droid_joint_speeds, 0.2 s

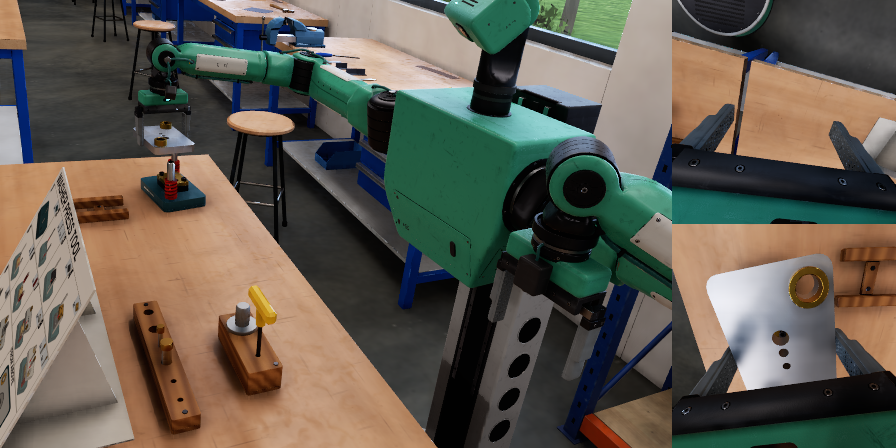R joints 79 94 -74 88 -89 95 -100, 434 -707 1046, 1 0 -100, 100 7 1, 104. L joints 122 90 -90 132 -67 114 -133, 332 416 1172, 0 0 -100, 0 100 0, 110. Torso joints 654. Base. Camera 893 802 1592, -50 -75 -43, -85 51 11

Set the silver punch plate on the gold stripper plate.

[0.04, 0.22, -0.19, 0.14, 0.07, -0.12, -0.15, 0.15, -0.02, 0.00, -0.01, 0.00, -0.02, -0.02, -0.01, 0.00, 0.008, 0.000, 0.000, 0.00]
